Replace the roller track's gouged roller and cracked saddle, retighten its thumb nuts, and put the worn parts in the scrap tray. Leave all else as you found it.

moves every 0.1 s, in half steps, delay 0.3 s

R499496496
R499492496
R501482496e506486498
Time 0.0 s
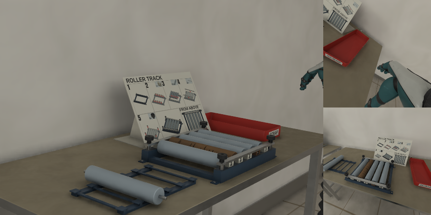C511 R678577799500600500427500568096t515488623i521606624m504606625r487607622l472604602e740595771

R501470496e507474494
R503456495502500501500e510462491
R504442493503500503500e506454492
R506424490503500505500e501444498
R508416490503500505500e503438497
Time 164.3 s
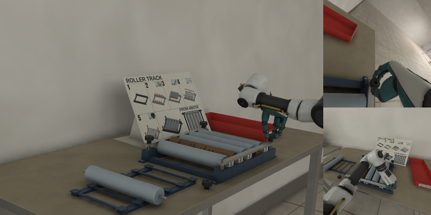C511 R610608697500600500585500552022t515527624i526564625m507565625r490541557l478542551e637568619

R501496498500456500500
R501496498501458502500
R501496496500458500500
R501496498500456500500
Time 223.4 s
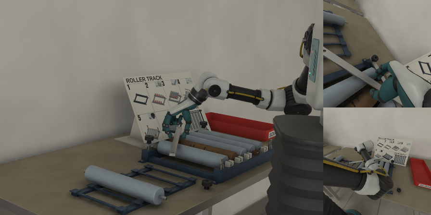C511 R520608681500600500401500511034t515522624i524572626m507571625r490540566l478539560e623570671

R499504496t500507499i499495499m499496499r500500499l501500499
R497510497t500501500i500498500m500499500r500501500
R497512497500498500500t500509498i500495499m500495499r500500499
R497512497t500499500i500501500m500500501r500500501
R497508497
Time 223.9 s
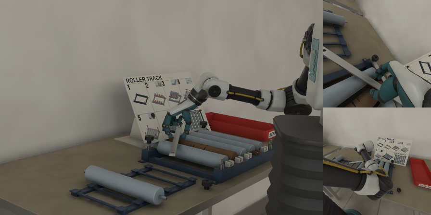C511 R520608680500600500401500511031t515523624i524569626m507571625r490540566l479539560e623570670

Rt500496501m500502500
hold
hold
Rt500504500i501497500m500495500
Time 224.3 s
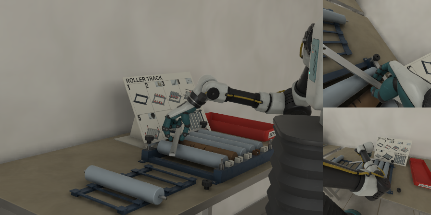C511 R520611680500600500400500510026t515527624i523568625m506569626r490540566l479539559e623572668

Rm500496500
Rt500504500m500496500
Rt500504500i500497500m500495500
Ri500497500
Rt500503500m500495500
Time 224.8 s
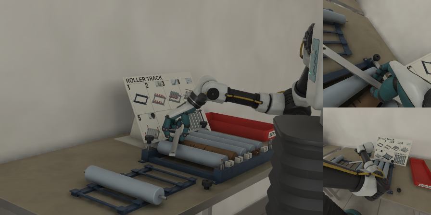C511 R519611680500600500400500510023t515528624i524565625m506566625r490540566l479539559e622573668

Rt499500500i500501501m500499500
Rt501513496i499496499m499494497r500500498l500500499
Rt503525490i498490496m499488494r500500497l500500498
Rt504534485i497485494m499484492r500500497l500500497
Rt504532486r500500497
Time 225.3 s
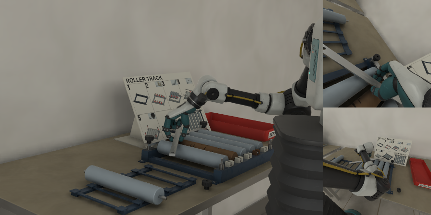C511 R519611680500600500400500510017t515530624i524563625m507562626r490540566l479539559e622573668

Ri498484494m499484492r500500497l501500498
Rr500500497l501501498
Rt503531486r500500497l500501498
hold
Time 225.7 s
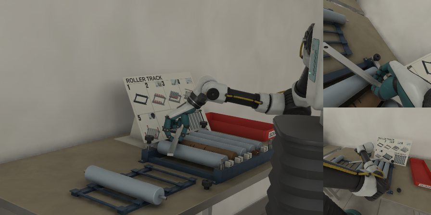C511 R519611680500600500400500510014t515533624i523562625m506562625r490540563l479539556e622573668

Rr500501497l500500498
R499494498
R499492498l500501498
R499488498r499501498
R499484498
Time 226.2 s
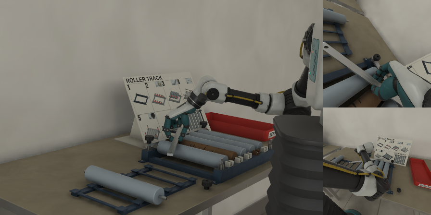C511 R519611680500600500400500510014t515533624i523562625m505561625r490540559l479540554e622573668

R499478498
R501476498r500502499l500501499
R501476498
R501480498
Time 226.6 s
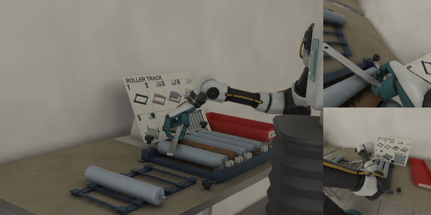C511 R519610680501600500400501510014t515533624i523562625m505561625r490541557l479541552e622572669

R499486498
hold
hold
hold
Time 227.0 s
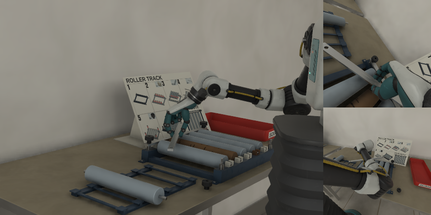C511 R520607680500600500400500510014t515533624i523562625m505561625r490543556l478542551e623570671

R498484494501496502500
R499474488499494502500
R497462480497492505500
R495460474497490505500
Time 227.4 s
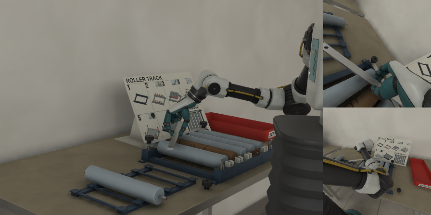C511 R519606680500600500400500510014t515533624i523562625m505561625r490543556l478542551e623569671

R491464465499484504500
R488474456499478502500t502531486
R484486448498476501500
R483492444499474498500
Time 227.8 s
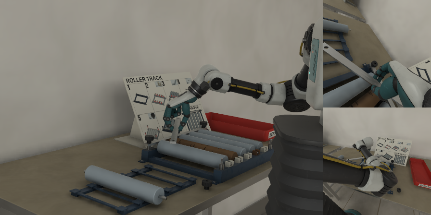C511 R519600677498600498400498504014t515533624i523562625m505561625r490543556l478542551e624566674

R483496443500474500500
R483496443500474500500
R485498444500474500500
R485496444500474500500
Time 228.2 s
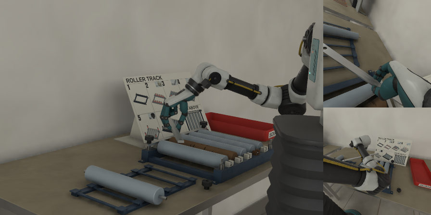C511 R516598668498600498401498488014t514533624i523562625m505562625r490543556l478542551e619570671

R485498444500474500500
R483496443500474500500
R483496443500474500500
R483496444500476500500
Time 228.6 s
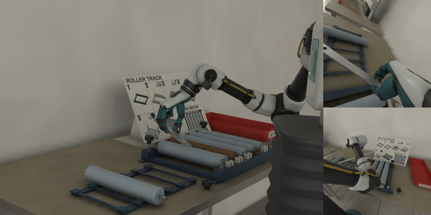C511 R513598657498600497404497471014t514533624i523562625m505562625r490543556l478542551e612577663

R483496444500476500500
R483496444500474500500
R484496442500474500500
R485496444500474500500
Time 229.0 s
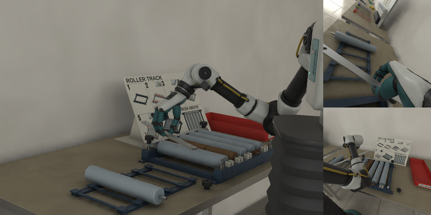C511 R509598647499600497411497455014t514533624i523562625m505562625r490543556l478542551e604582653

R481498445500476500500
R480502447500478500500
R476506448500480500500
R476508450500484500500
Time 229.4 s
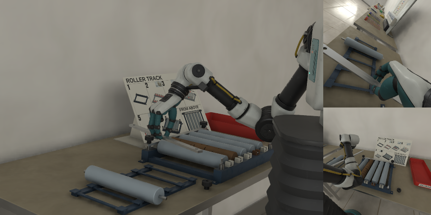C511 R506598636499600497420497441014t514533624i523562625m505562625r490543556l478542551e595585642

R476510450500484500500
R476512450501484502500
R476514450501484502500
R474514449500484500500
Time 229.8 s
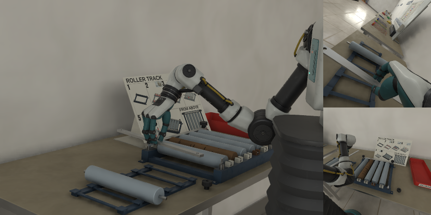C511 R501600627500600497428498431014t514533624i523562625m505562625r490543556l478542551e587586632

R474514451500484500500
R475514453500484500500
R478522458501488502500
R481530466
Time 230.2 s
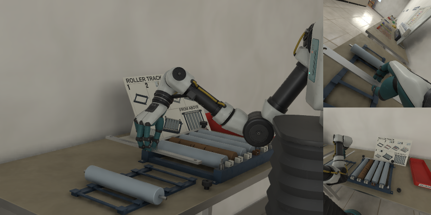C511 R496604618500600496436497424014t514533624i523562625m505562625r490543556l478542551e581585622

R486540473500498500500
R488544478
R491546484
R495548489
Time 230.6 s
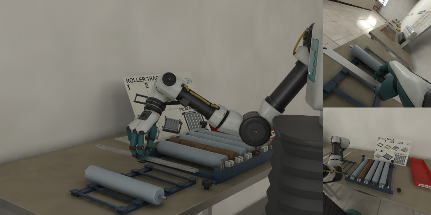C511 R492609611500600497441497419014t514533624i523562625m505562625r490543556l478542551e577584615

R498540492
R501530496
R501514498
hold
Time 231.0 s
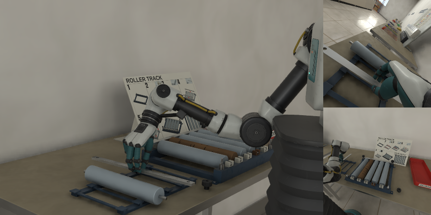C511 R490619608501600496441497419014t514533624i523562625m505562625r490543556l478542551e577584612

hold
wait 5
R502500499499502502500
R504504499499506502500
R504508499
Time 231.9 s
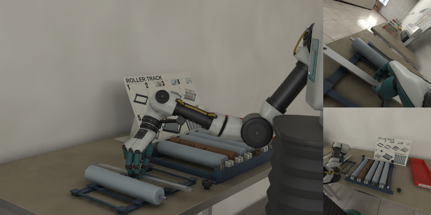C511 R490622608500600496441497419014t514533624i523562625m505562625r490543556l478542551e578584612

R501508498
R501508498
R501504498
R501500498
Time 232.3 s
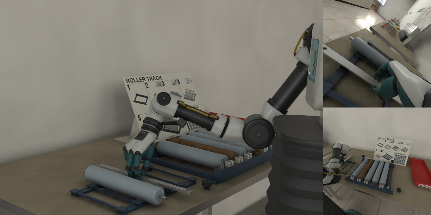C511 R490624608499600496439496421014t514533624i523562625m505562625r490543556l478542551e579585612

hold
hold
R501500498t501516495i499492498m500492497
Rt500501500i500499500m500499500
Rt500498500i500502500m500502500
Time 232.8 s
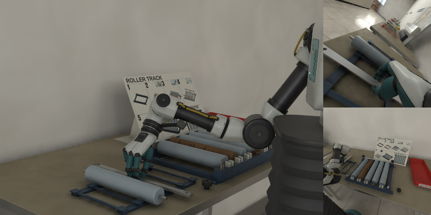C511 R490625608499600496439496421014t514533624i523562625m505562625r490543556l478542551e579585612

Rt500496500i500504500m500504500
Rt500489500i500511500m500511500r500499502l500499501
Rt501485500i500513500m500513500r500497503l501497503
Rt501490500i500508500m501509500r500499505l500498504
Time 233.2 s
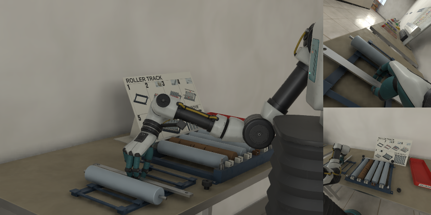C511 R490625608499600496439496421018t514530624i523563625m505563625r490543556l478542551e579585612

Rt501496500r500499503l500500505
Rr500501505l500499505
Rr500499505l501499504
Rl501499503
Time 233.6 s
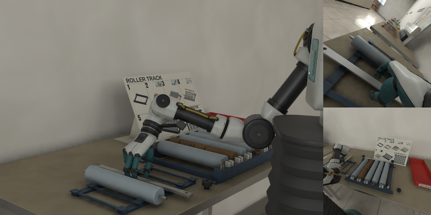C511 R490625608499600496439496421043t515517624i523575625m506576625r490541560l478540554e579585612

Rr500500502
R502490499r500500501
R502478499
R501462498
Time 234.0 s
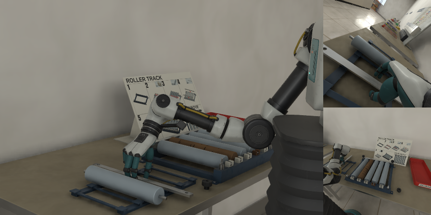C511 R490625608499600496439496421043t515517624i523575625m506576625r490540565l479539559e579585612

R501448498
R501444498
R501450498
R501464498
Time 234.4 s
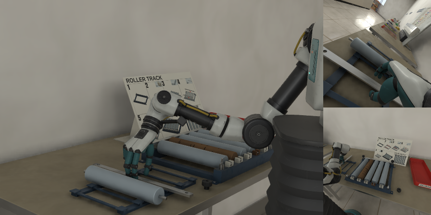C511 R490621608499600496439496421043t515517624i523575625m506576625r490540566l479539560e579585612

R501480498
hold
hold
hold
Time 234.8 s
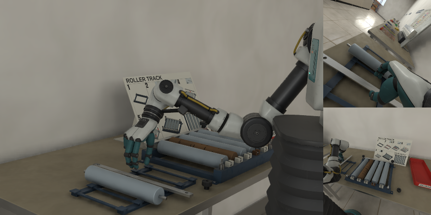C511 R490613608499600496439496421043t515517624i523575625m506576625r490540566l479539560e577584612

hold
R507476511500506500500t500497500i500504500m500503500
R511452524502514499500
R514424544506522498500t500498500
R517414556508530498500
R512428561506544498500
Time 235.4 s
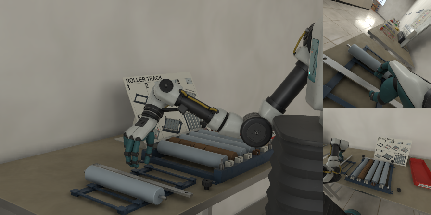C511 R490612609499600496438496421044t515517624i523576625m506577625r490540566l479539560e577584612

R508454562503556497500
R504478561501564498500
R503486564502566499500
R502490562501568502500
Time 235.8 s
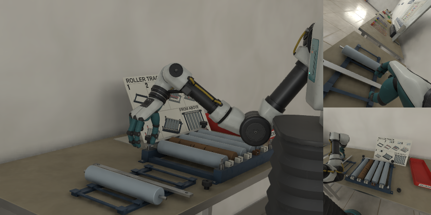C511 R493598619499600499424499435049t515515624i523579625m506579625r490540566l479539560e578584617

R502492562500568500500
R500494562500568500500
R500494562502566499500
R502494562502566499500
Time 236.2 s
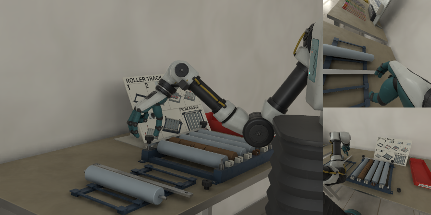C511 R493595631500600500404500473049t515515624i523579625m506579625r490540566l479539560e581586620

R502492562502568499500
R502494562502568499500
R500492560502568499500
R500494556502568499500
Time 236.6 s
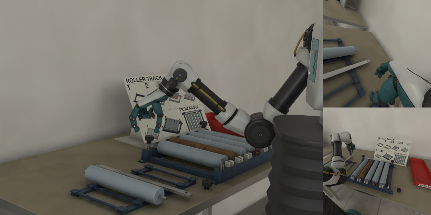C511 R493594644500600499401500517049t515515624i523579625m506579625r490540566l479539560e582586621

R501496549502568499500
R504500538502568499500
R504502530502568499500
R505502526502566499500
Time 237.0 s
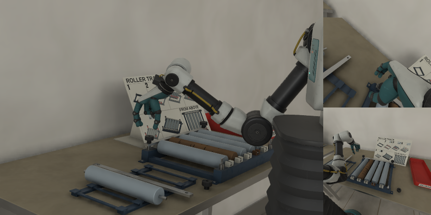C511 R493594656500600499419500559049t515515624i523579625m506579625r490540566l479539560e579584622

R504504524500566500500
R506504523500568500500
R506504523500568500500
R506502523502568499500
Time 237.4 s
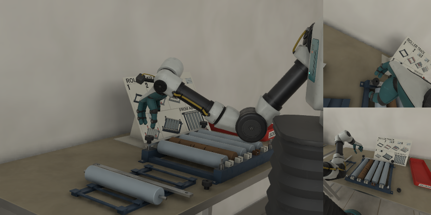C511 R494595663500600500452500588049t515515624i523579625m506579625r490540566l479539560e574581620

R505502526502568499500
R505502526500568500500
R505500526500566500500
R505500519500554500500
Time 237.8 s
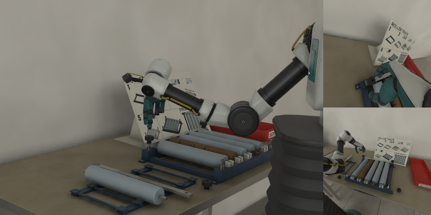C511 R494596668500600500495500600049t515515624i523579625m506579625r490540566l479539560e568576620

R506500513502542499500
R504500507500524500500
hold
hold
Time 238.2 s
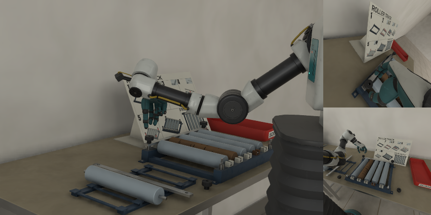C511 R495597673500600500537500593049t515515624i523579625m506579625r490540566l479539560e560568623

hold
R501504496
R501512496
R501526496
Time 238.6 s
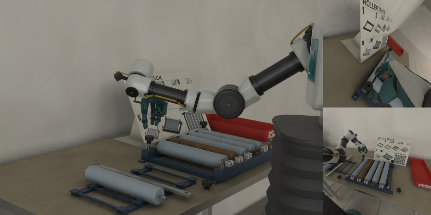C511 R495597674500600500547500589049t515515624i523579625m506579625r490540566l479539560e558565624

R501532498
R501536498
R501534498
R503528497
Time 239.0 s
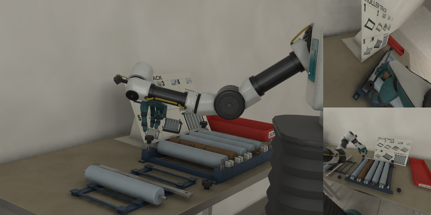C511 R495601674500600500546500589049t515515624i523579625m506579625r490540566l479539560e558565624

R503522497
hold
R501502498
hold
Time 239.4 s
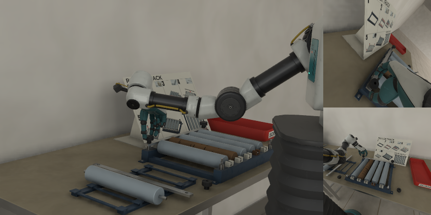C511 R495608674500600500546500589049t515515624i523579625m506579625r490540566l479539560e559566623

hold
Rt500505500i500496500m500495500
hold
Rt500505500i500496500m500495500
Rt500504500i500496500m500495500
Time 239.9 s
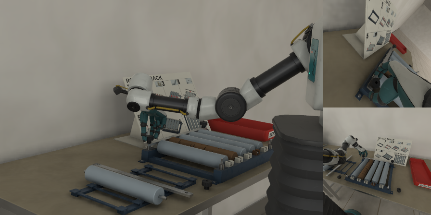C511 R495609674500600500546500589048t515515624i523579625m506579625r490540566l479539560e559567623

Rt500503500i500496500m500495500
Rt500503500i500496500m500495500
Rt500503500i500496500m500495500
Rt500504500i500496500m500495500
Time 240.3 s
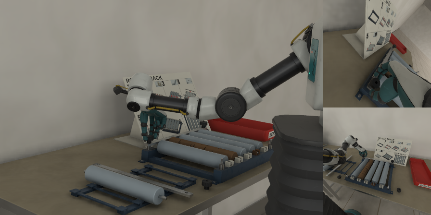C511 R495609674500600500546500589036t515521624i523573625m506572625r490540566l479539560e559567623

Rt500504500i500496500m500499500
Rt500504500i500496500
Rt500499500i500499500
Rt501514496i499494498m500491497r500500499l500500499
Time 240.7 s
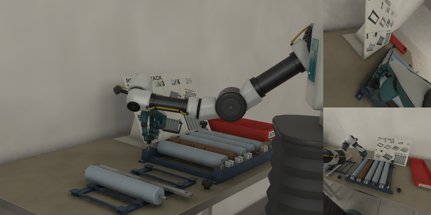C511 R495609674500600500546500589028t515525624i523568625m506567626r490540566l479539560e559567623

Rt502526491i499488496m500485494r500500497l500500497
Rt503529490i498487496m499485494l501500497
Ri498487496m499485494r500500497
Rt503528490r500500497l501501497
Rt503529489i498486496m500484494
Rr500500497l500500498
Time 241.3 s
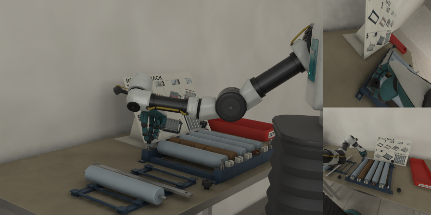C511 R495609674500600500546500589023t515527624i524566625m506566625r490540563l479539557e559567623

Rt503530488m500484493r500501497l500500498
Rt503531487i498485495m500483492l500500498
R501496498500492500500t503532487r500501498l500501498
R499496498500482500500t503533487i498484495m499482492r499501498
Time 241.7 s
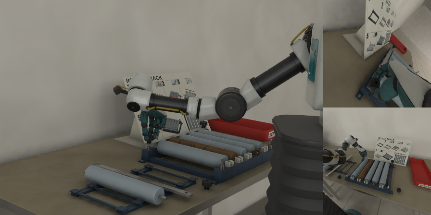C511 R495609674500600500546500589023t515528624i523566625m506566625r490540560l479540554e559567623

R499496498500472500500t503533486l500501499
R499496498500464500500t504534486i498483495r500501499l500501499
R499498498501458502500t504535485i498483494m500481492r500501499
R499498498501456502500
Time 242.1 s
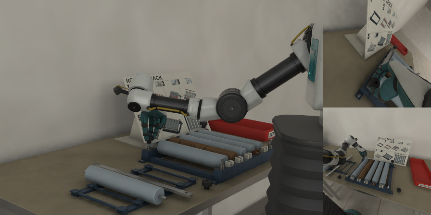C511 R495609674500600500542500591023t515528624i524566625m506566625r490541557l479540552e560568623

R499498498501456502500t504537483i497482494m500480491
R499498498500456500500t504538482i497482493
R499498498500456500500r500501500
R499498498500456500500
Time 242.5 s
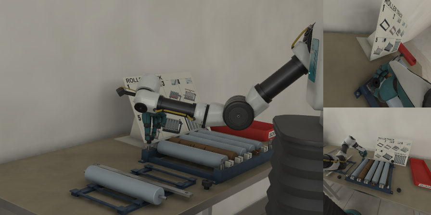C511 R495609674500600500518500598022t516528624i524566625m505565625r490542556l478541551e566574623

R499498498500456500500
R499498498500456500500
R499498498501456502500
R499498498501456502500
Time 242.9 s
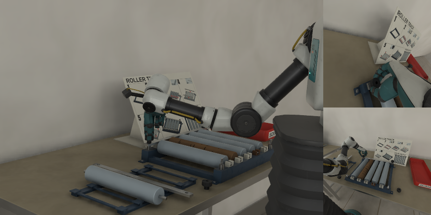C511 R495609674500600500489500599022t516528624i523566625m504565625r490543556l478541551e572579624

R499498498500456500500
R499498498500456500500t502538483
R499498498500458500500
R499498498498456501500
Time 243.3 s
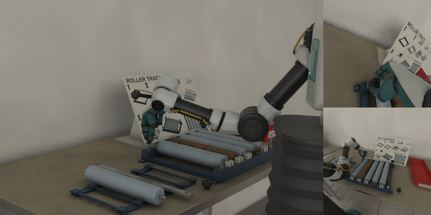C511 R495609674500600500461500592022t516528624i523566625m504565625r490543556l478541551e578583626

R499498498498456501500
R499496498498456501500
R499496498501458502500
R500498500500458500500
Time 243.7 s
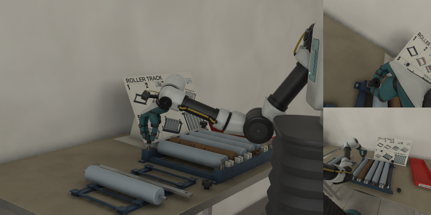C511 R495609674500600500437500577022t516528624i523566625m504565625r490543556l478541551e584584630

R499498498500456500500
R499498498500456500500
R499498498499456502500
R498498499498456501500
